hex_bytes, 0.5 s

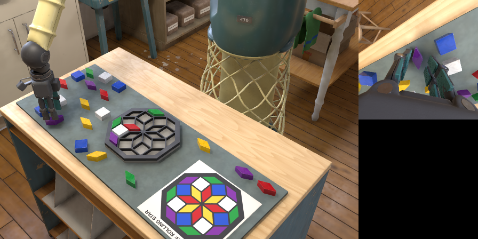R -456 923 1099, 1 100 0, -2 0 100, 42. Base. Camera 987, -1 66 75, 100 1 0

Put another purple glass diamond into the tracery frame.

7FB8078EB8008007E59F1800800800
